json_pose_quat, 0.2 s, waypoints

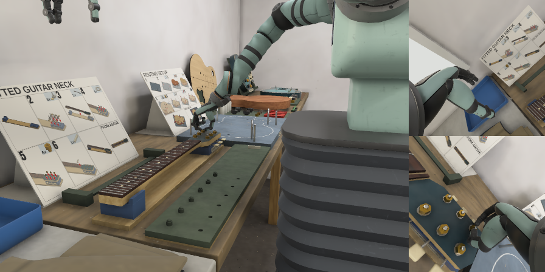R 487 -367 49, 0 0 -100, 99 11 0, 4, tips 15 27 90, 15 48 92, 6 38 53. L 501 254 390, 0 0 -100, -100 0 0, 70, tips 12 2 105, 18 -80 105, 3 -81 105. Base. Camera 77 774 329, 32 -92 -24, -94 -33 0
{"right": {"position": [0.487, -0.367, 0.049], "rotation": [0.002, -0.666, -0.746, -0.001], "gripper": 0.004, "thumb": [0.015, 0.027, 0.090], "index": [0.015, 0.048, 0.092], "middle": [0.006, 0.038, 0.053]}, "left": {"position": [0.501, 0.254, 0.390], "rotation": [0.001, -0.706, 0.708, -0.002], "gripper": 0.070, "thumb": [0.012, 0.002, 0.105], "index": [0.018, -0.080, 0.105], "middle": [0.003, -0.081, 0.105]}, "base": [0.000, 0.000, 0.000]}

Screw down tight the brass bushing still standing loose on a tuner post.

{"right": {"position": [0.487, -0.367, 0.047], "rotation": [0.000, -0.715, -0.699, 0.000], "gripper": 0.000, "thumb": [0.017, 0.042, 0.083], "index": [0.018, 0.034, 0.083], "middle": [0.006, 0.037, 0.053]}, "left": {"position": [0.501, 0.254, 0.389], "index": [0.017, -0.080, 0.105]}}
